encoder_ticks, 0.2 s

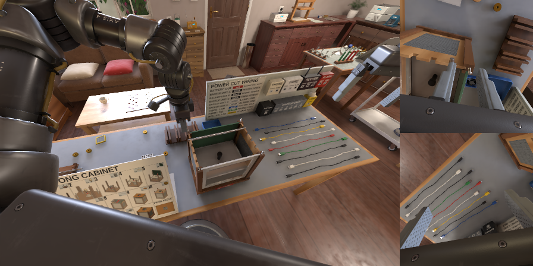R joints 142 33 -132 89 -84 42 132, 520 -361 1233, 0 0 -100, 0 100 0, 110. L joints 118 23 -109 116 -71 19 119, 466 155 1066, 0 0 -100, 89 46 0, 32. Torso joints 763. Base. Head 12 50. Camera 125 16 1454, 63 13 -77, 21 -98 0
3667,2425,547,3061,1090,2522,3548,110,3389,2307,803,3369,1239,2266,3406,32,763,0,0,2048,2183,2618

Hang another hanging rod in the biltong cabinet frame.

3667,2426,548,3063,1090,2521,3550,110,3393,2411,768,3443,1236,2233,3365,32,763,0,0,2048,2182,2618
